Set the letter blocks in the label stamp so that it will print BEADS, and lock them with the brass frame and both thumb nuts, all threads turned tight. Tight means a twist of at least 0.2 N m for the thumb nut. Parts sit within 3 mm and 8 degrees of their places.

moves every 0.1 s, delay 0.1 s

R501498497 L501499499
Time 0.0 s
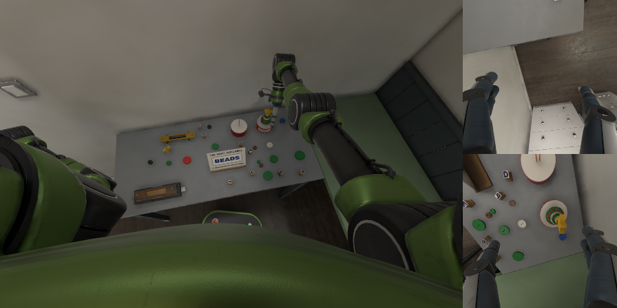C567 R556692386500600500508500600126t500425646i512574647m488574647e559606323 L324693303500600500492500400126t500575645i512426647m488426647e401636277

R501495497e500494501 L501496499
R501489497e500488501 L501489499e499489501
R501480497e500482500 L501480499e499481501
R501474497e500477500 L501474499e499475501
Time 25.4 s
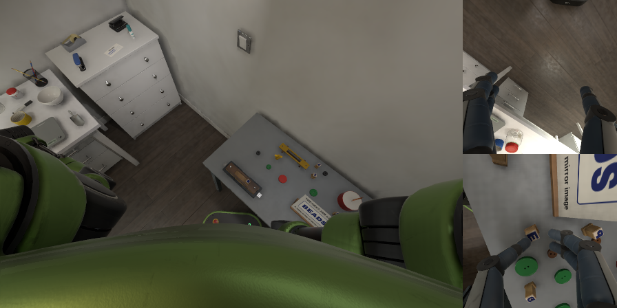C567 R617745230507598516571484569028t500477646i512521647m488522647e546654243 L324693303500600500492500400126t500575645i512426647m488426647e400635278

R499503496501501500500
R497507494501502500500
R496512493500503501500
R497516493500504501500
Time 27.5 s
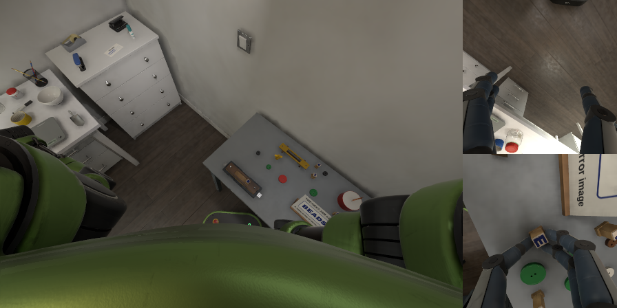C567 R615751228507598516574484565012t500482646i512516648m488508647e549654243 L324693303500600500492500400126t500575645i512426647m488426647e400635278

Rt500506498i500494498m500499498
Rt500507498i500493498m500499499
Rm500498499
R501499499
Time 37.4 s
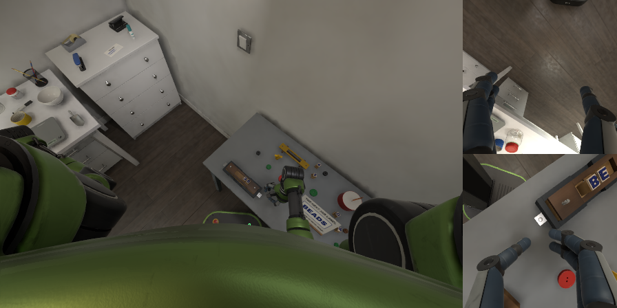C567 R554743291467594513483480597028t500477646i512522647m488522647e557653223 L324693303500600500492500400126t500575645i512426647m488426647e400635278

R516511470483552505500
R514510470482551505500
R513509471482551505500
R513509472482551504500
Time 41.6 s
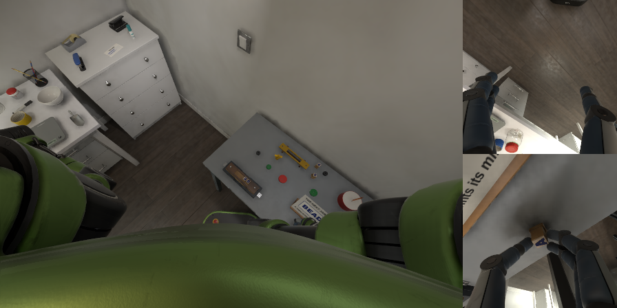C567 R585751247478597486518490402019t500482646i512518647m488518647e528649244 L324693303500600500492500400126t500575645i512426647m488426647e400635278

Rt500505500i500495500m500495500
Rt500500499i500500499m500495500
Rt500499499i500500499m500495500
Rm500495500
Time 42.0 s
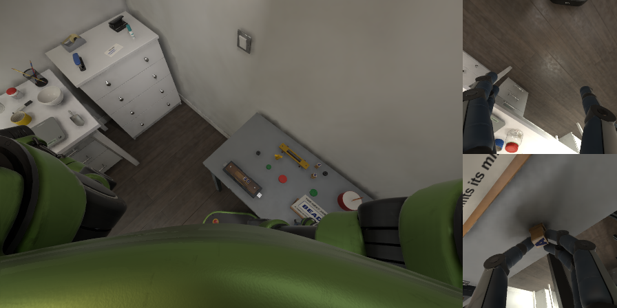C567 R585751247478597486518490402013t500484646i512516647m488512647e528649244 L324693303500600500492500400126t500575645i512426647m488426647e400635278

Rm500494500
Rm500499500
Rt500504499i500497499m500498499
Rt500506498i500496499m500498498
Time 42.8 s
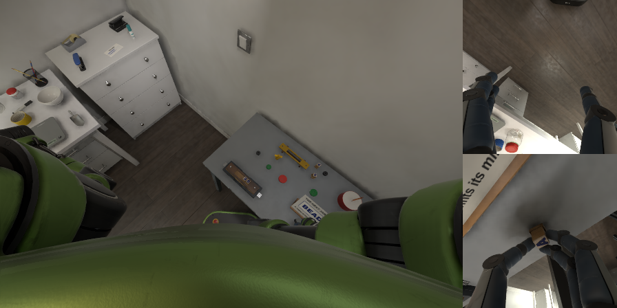C567 R585750247478597486518490402008t500486644i512517647m488505645e528649244 L324693303500600500492500400126t500575645i512426647m488426647e400635278

R497479504502494500500
R493477510504484501500
R488481515506472502500
R486489518508460503500
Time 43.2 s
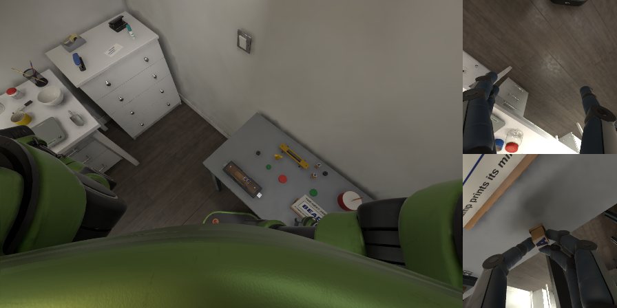C567 R584745249479597486524491403008t500485644i512517647m488504645e525648243 L324693303500600500492500400126t500575645i512426647m488426647e400635278

R484498519510453504500
R483504520513449505500
R482507523515449507500
R480509526518450509500
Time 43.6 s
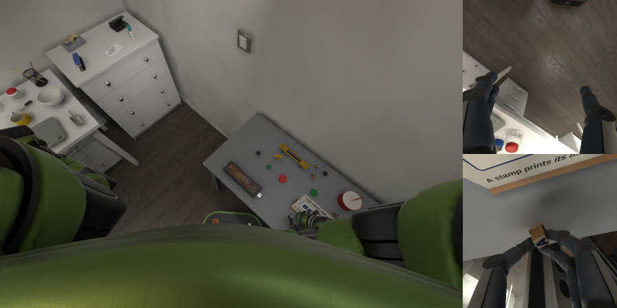C567 R579743255483598486566501425008t500485644i512517647m488504645e526648234 L324693303500600500492500400126t500575645i512426647m488426647e401635278

R477509529519451510500
R476508531520452509500
R476506531519452507500
R477504528519451504500
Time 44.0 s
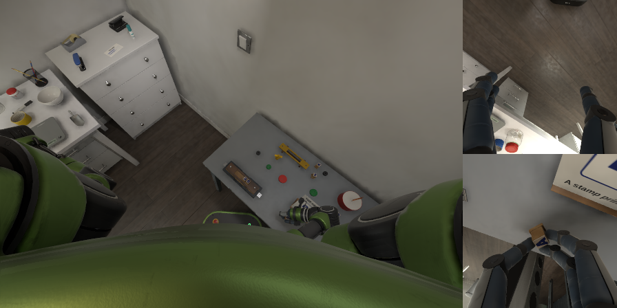C567 R572745264479598495594519473008t500485644i512517647m488504645e535650228 L324693303500600500492500400126t500575645i512426647m488426647e400635278

R480502525518450500500
R484500522518449497500
R487497522518448495500
R491494523517448494500
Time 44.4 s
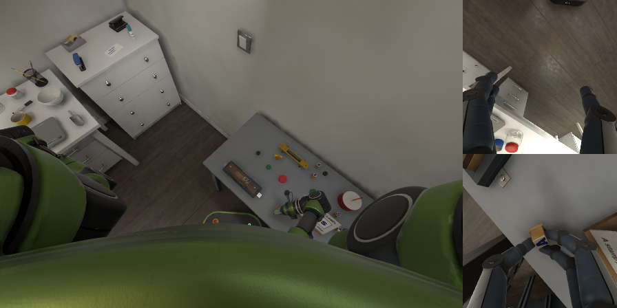C567 R565746273479598503593519530008t500485644i512517647m488504645e543651223 L324693303500600500492500400126t500575645i512426647m488426647e400635278

R493491525518449493500
R495489527518450492500
R494487528519451492500
R492487529519450492500
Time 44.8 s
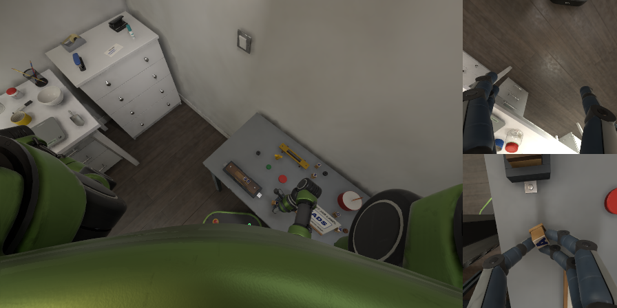C567 R563744281483598511562502578008t500485644i512517647m488504645e550652220 L324693303500600500492500400126t500575645i512426647m488426647e400635278

R489487529518450492500
R485488528516449492500
R481488528515448491500
R477489527513447490500
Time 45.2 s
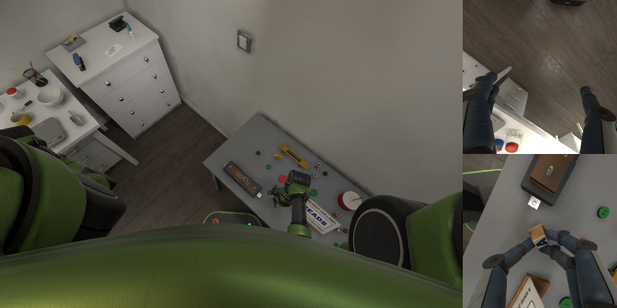C567 R559740291483596521510481598008t500485644i512517647m488504645e555652218 L324693303500600500492500400126t500575645i512426647m488426647e400635278

R474489526512447489500
R472488527512448488500
R471486529512448487500
R470484532512449487500
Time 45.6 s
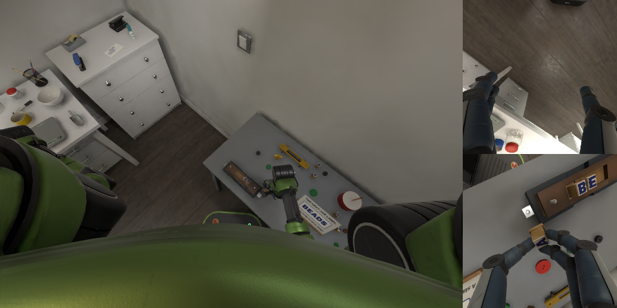C567 R552737300481595524452470583008t500485644i512517647m488504645e562652220 L324693303500600500492500400126t500575645i512426647m488426647e400635278

R467483532511449486500
R464484531510448486500
R459485528509448486500
R455487523508448486500t500502500i500493498
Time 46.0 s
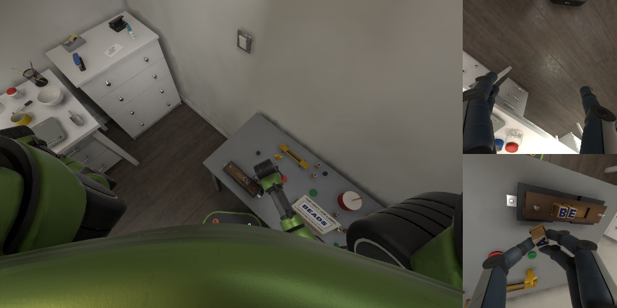C567 R541732311482595525412473539008t500485644i512517647m488504645e566653226 L324693303500600500492500400126t500575645i512426647m488426647e400635278

R452490518507450486500
R453493513507454487500
R459499510506462489500
R469507506505472492500
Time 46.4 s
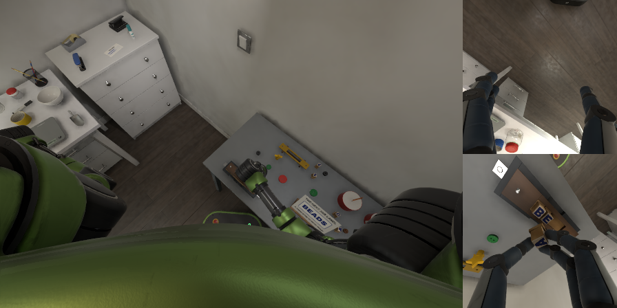C567 R527728318484596522402488484009t500484645i512516646m488504645e566654232 L324693303500600500492500400126t500575645i512426647m488426647e400635278

R480510504503482496500
R490510501502490498500
R496507501t500504499
hold
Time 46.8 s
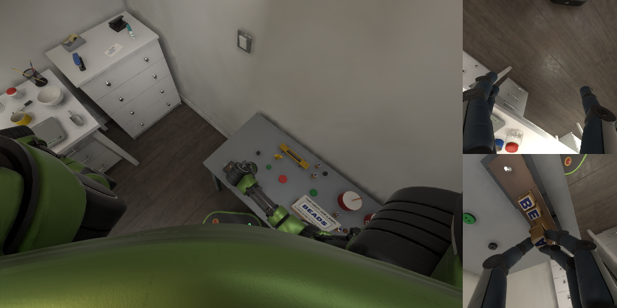C567 R518731320486596522409496459009t500484645i512516646m488504645e564654236 L324693303500600500492500400126t500575645i512426647m488426647e401636278

R501502499
hold
hold
hold
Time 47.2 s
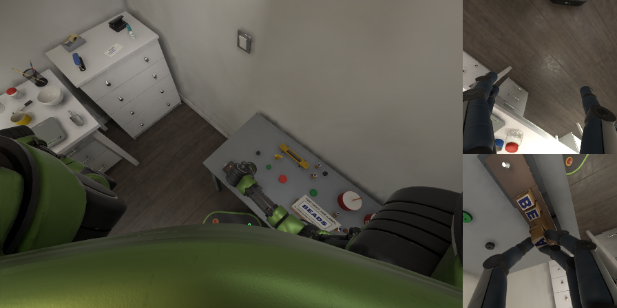C567 R518732320485596523410496457008t500484645i512516646m488504645e564654236 L324693303500600500492500400126t500575645i512426647m488426647e401636278

R500506498499501499500
R500512496498501497500
R501517495498501497500
R503518495498501498500
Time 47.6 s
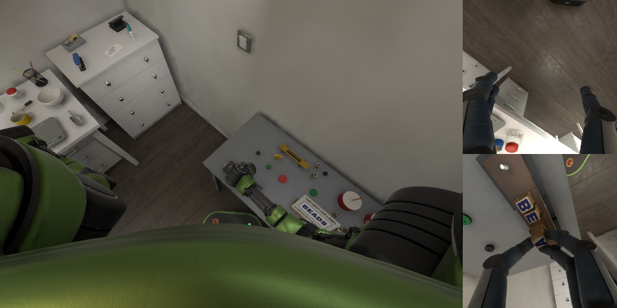C567 R518734319487597521409497458008t500484645i512516646m488504645e563655237 L324693303500600500492500400126t500575645i512426647m488426647e400636278

R503515496
R502511497
R501507498
R500504497
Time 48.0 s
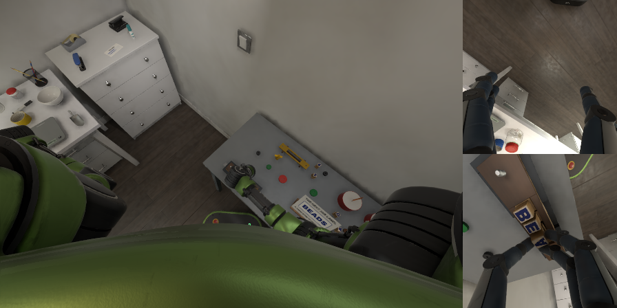C567 R518739318489597520409498459008t500484645i512516646m488504645e562655238 L324693303500600500492500400126t500575645i512426647m488426647e401636278

R499502497
R499501497
R500502499498500502500
R501503500496500504500
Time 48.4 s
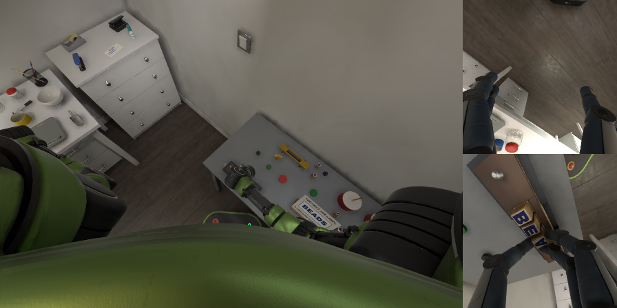C567 R518740318489597520409498459008t500484645i512516646m488504645e562655239 L324693303500600500492500400126t500575645i512426647m488426647e401636278

R503504501494500506500
R505503500494500506500
R505503499496500505500
R504502498
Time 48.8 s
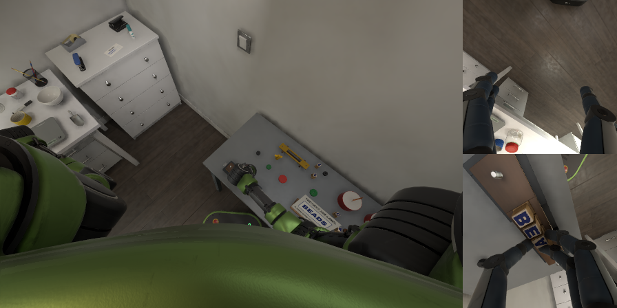C567 R519741318483597514409490459008t500484645i512516646m488504645e562655239 L324693303500600500492500400126t500575645i512426647m488426647e401636278

hold
hold
R501500499
hold
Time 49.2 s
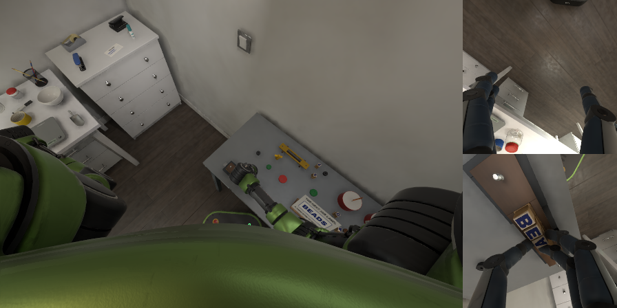C567 R519742318481597513409488459008t500485645i512516647m488504645e562655238 L324693303500600500492500400126t500575645i512426647m488426647e401636278

hold
Rt500502499i500497499
Rt500499500i500499500
Rt500498500i500501500m500502500
Rt500497500i500503500m500503500
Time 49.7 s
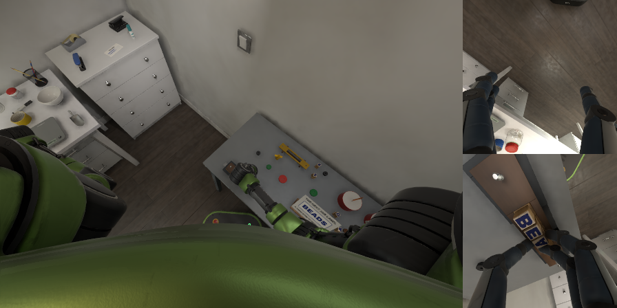C567 R519742318481597513409488459009t500484645i512516647m488504645e562655238 L324693303500600500492500400126t500575645i512426647m488426647e401636278

Rt500496500i500504500m500505500
Rt500493500i500507500m500513501
Rt500495500i500504500m500514501
Ri500502500m500512501
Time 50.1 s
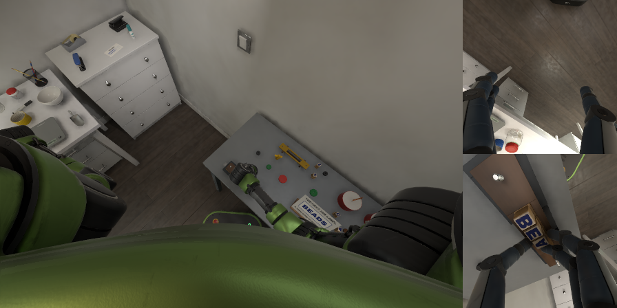C567 R519742318481597513409488459019t500479646i512520647m488510645e562655238 L324693303500600500492500400126t500575645i512426647m488426647e401636278

hold
hold
R501495499
R501487499
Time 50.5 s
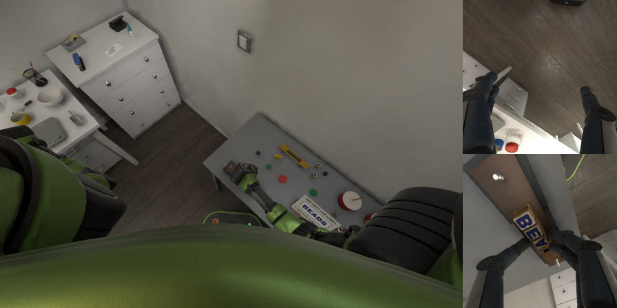C567 R519742318481597513409488459028t500477645i512523647m488521646e562655238 L324693303500600500492500400126t500575645i512426647m488426647e401636278

R506474499499503500500
R516459500499507500500
R532454500497517501500
R552458499496529502500
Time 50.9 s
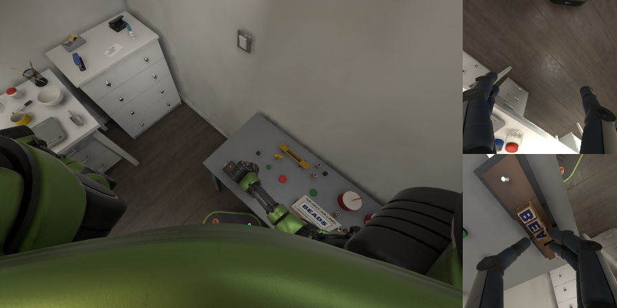C567 R521735318481597513408488462028t500477645i512523647m488521646e563655236 L324693303500600500492500400126t500575645i512426647m488426647e401636278

R565467499496540503500
R572475499496548503500
R572480499498552504500
R569483498500554504500
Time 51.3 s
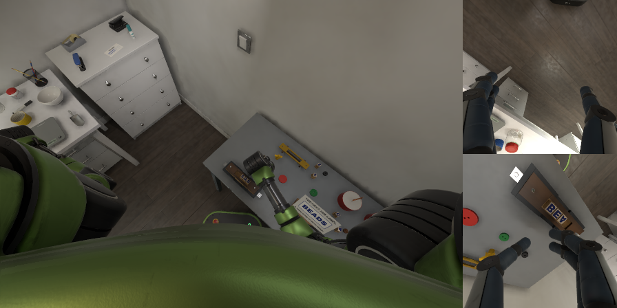C567 R538723318484597516401484499028t500477645i512523647m488521646e565654231 L324693303500600500492500400126t500575645i512426647m488426647e400636278

R566484498503554504500
R562485498505554505500
R560486498508554505500
R558487498510554506500
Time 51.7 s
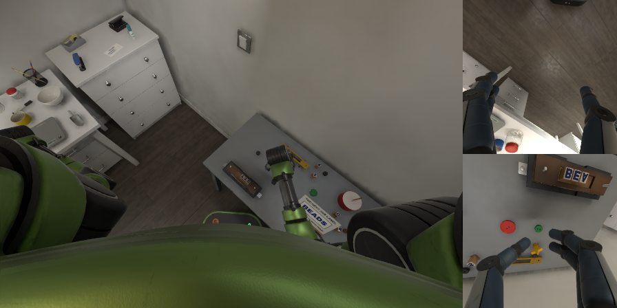C567 R560718318490596526418478553028t500477645i512523647m488521646e562654228 L324693303500600500492500400126t500575645i512426647m488426647e400635278

R556488496511554506500
R555490494510553507500
R553493490509553508500
R552497486507553509500
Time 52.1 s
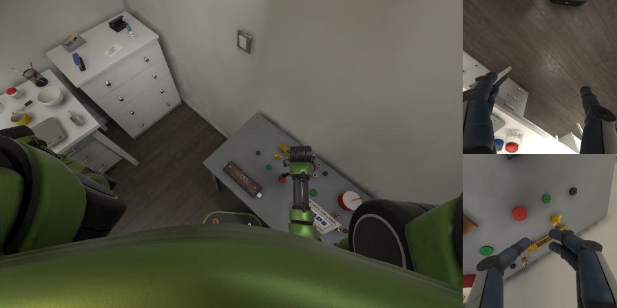C567 R578714318503592539464465586028t500477645i512523647m488521646e558653226 L324693303500600500492500400126t500575645i512426647m488426647e400635278

R551501481506553510500
R548506476506553511500
R545511471506553512500
R542515467505553512500
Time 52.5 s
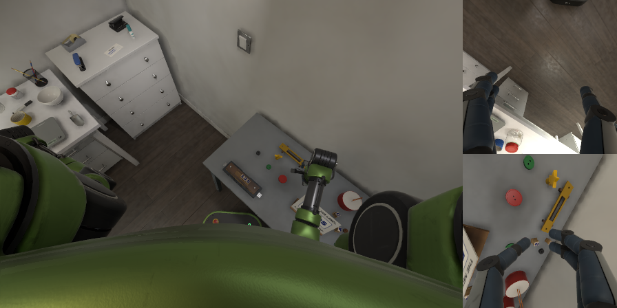C567 R594714313516590540521457588028t500477645i512523647m488521646e554653227 L324693303500600500492500400126t500575645i512426647m488426647e400635278

R540517464504552513500
R539518463503552514500
R540519462502552514500
R541520461502553514500
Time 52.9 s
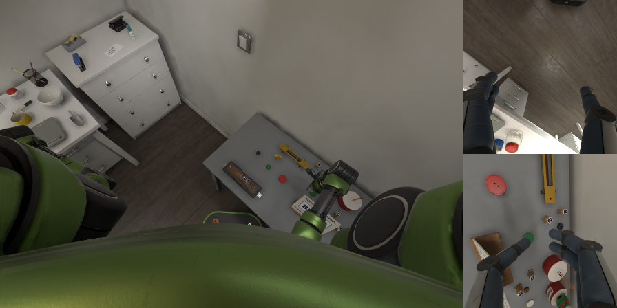C567 R607719302525591532571460558028t500477645i512523647m488521646e550653229 L324693303500600500492500400126t500575645i512426647m488426647e400635278

R542521460502553514500
R544521458503553514500
R546523455505552513500
R549525452506552511500
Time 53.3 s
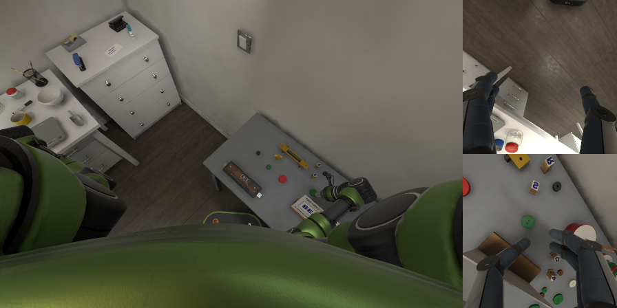C567 R621725289525595520596473506028t500477645i512523647m488521646e551654235 L324693303500600500492500400126t500575645i512426647m488426647e400635278

R550529451507549509500
R549534452507545507500
R539535460506536505500
R526531474503523503500
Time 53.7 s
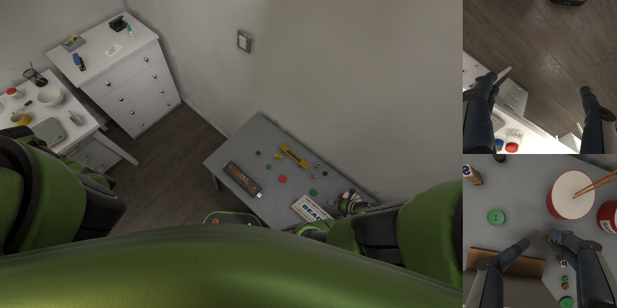C567 R636734274523596514587486452028t500477645i512523647m488521646e558655241 L324693303500600500492500400126t500575645i512426647m488426647e400635278

R513524486501512501500
R506515494500505500500
hold
R501503499
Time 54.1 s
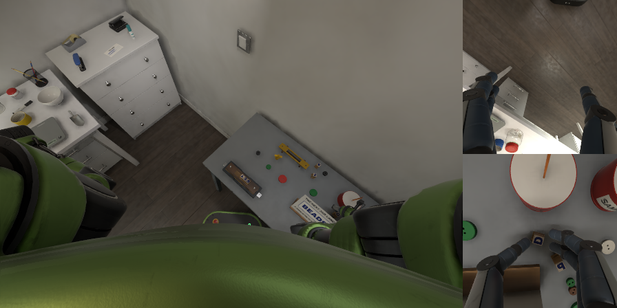C567 R642743268523597512576490435028t500477645i512523647m488521646e564655241 L324692303500600500492500400126t500575645i512426647m488426647e400635278

hold
hold
hold
R500504501
R499508502500499500500
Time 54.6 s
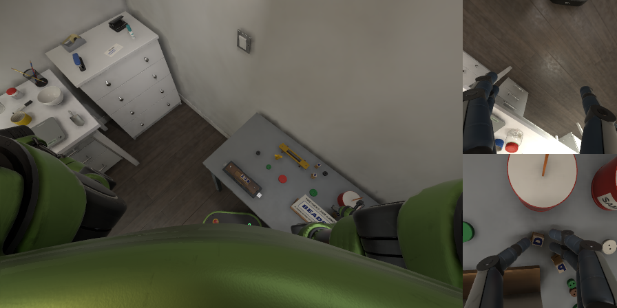C567 R642744268523597512575490435028t500477645i512523647m488521646e564655241 L324693303500600500492500400126t500575645i512426647m488426647e400635278

R499513503501498500500
R500516502501497500500
R500515501
R501512500
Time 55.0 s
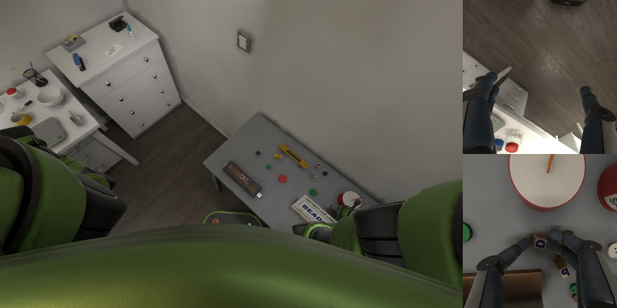C567 R642747269523597512576490436028t500477645i512523647m488521646e566654242 L324693303500600500492500400126t500575645i512426647m488426647e400635278

hold
hold
hold
hold
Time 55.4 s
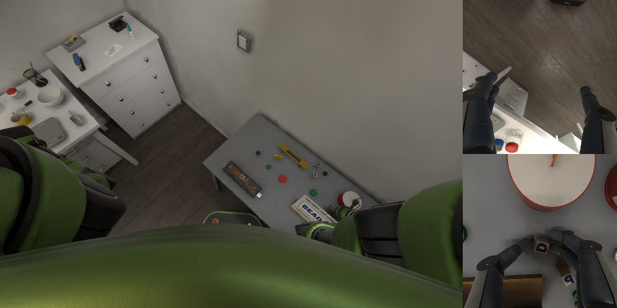C567 R642750269523597513577490437028t500477645i512523647m488521646e567654242 L324693303500600500492500400126t500575645i512426647m488426647e400635278

Rt500505500i500494500m500496501
hold
Rt500505500i500494500m500496500
Rt500505500i500494500m500494500
Rt500505500i500494500m500494500
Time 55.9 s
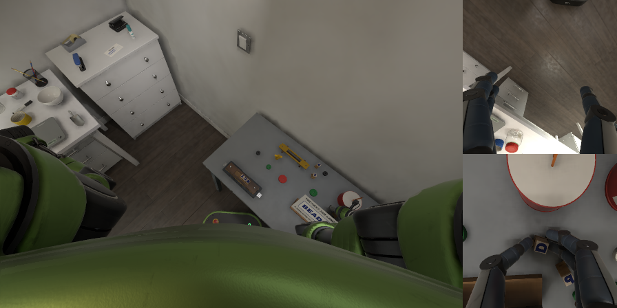C567 R642750269523597513577490437020t500481645i512517647m488518647e567654242 L324693303500600500492500400126t500575645i512426647m488426647e400635278

Rt500505500i500494500m500494500
Rt500499500i500494500m500500499
Ri500494500
Rt500499499i500494499
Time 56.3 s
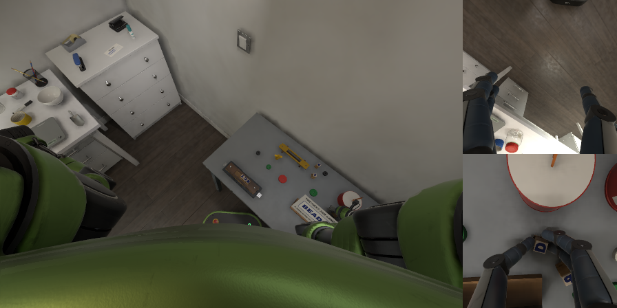C567 R642750269523597513577490437013t500484646i512511647m488516648e568654242 L324693303500600500492500400126t500575645i512426647m488426647e400635278

Rt500504499i500499499m500497499
Rt500508498i500498498m500494499
hold
Rm500493498
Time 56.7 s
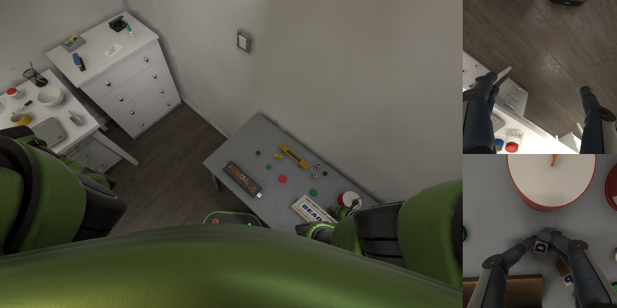C567 R642750269523597513577490437010t500484645i512506646m488516647e567654242 L324693303500600500492500400126t500575645i512426647m488426647e400635278

Rt500504499
Rm500491497
R500499499
R500497499
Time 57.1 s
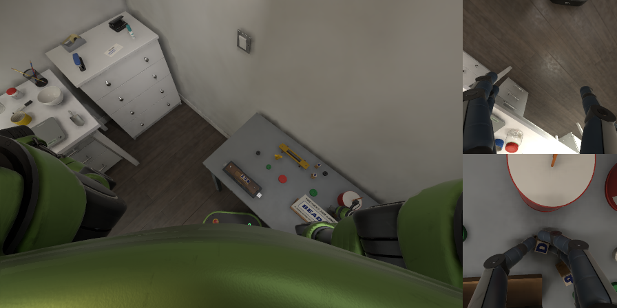C567 R642750269523597513577490437008t500486645i512505645m488517647e567654242 L324693303500600500492500400126t500575645i512426647m488426647e400635278

R500491499
R500484499
R495477504500499500500
R487474512499496501500
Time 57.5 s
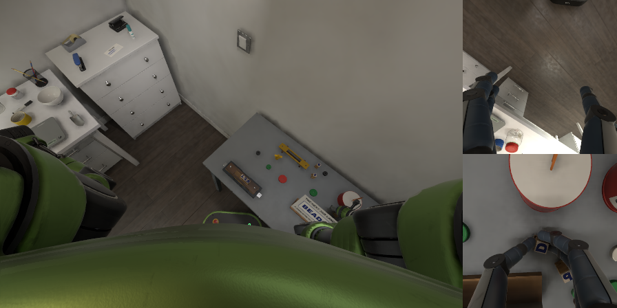C567 R642748269523596513577490437008t500485645i512505645m488516647e566654242 L324693303500600500492500400126t500575645i512426647m488426647e400635278

R474474524498492501500
R462479536497487502500
R452484545497482502500
R445488551497478503500
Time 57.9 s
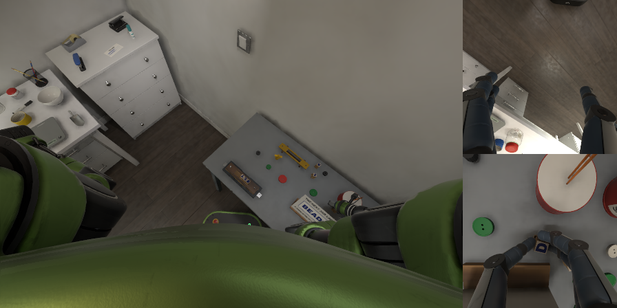C567 R635740276521597512581490443008t500485645i512505645m488516647e559655241 L324693303500600500492500400126t500575645i512426647m488426647e400635278

R442491553497474503500
R440492555496471504500
R439493555497468504500
R440492556497466505500
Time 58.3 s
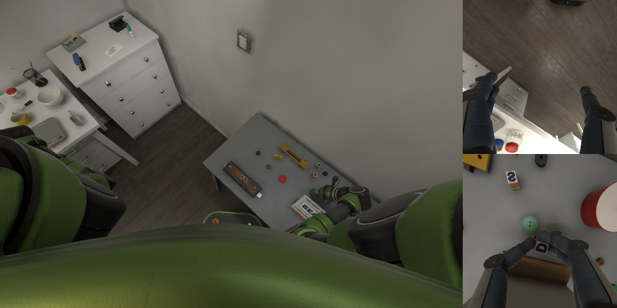C567 R617736293515598513594490467008t500485645i512505645m488516647e555654238 L324693303500600500492500400126t500575645i512426647m488426647e400635278

R439492555498465505500
R437492553499464505500
R432492547500463505500
R427492537500462506500
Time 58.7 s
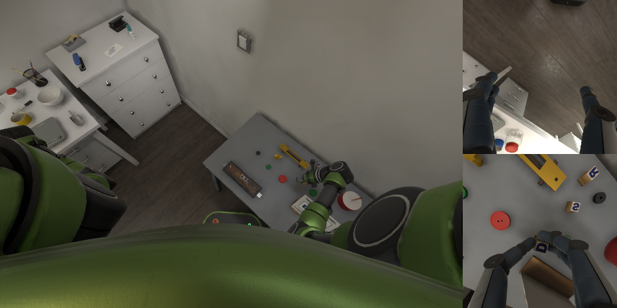C567 R597734311506599513600493504008t500485646i512505645m488516647e559655240 L324693303500600500492500400126t500575645i512426647m488426647e400635278

R423492526501462506500
R420492515502463506500
R418492507503464505500
R417492502504465505500
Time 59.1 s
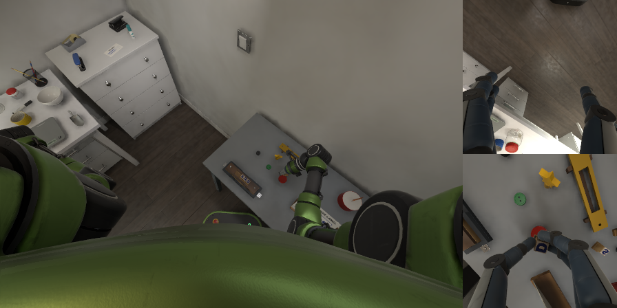C567 R573731321496599513590498544008t500485646i512505645m488516647e561655243 L324693303500600500492500400126t500575645i512426647m488426647e400635278

R417492500504466505500
R417492500504468505500
R419492500504471505500
R422493499505474504500
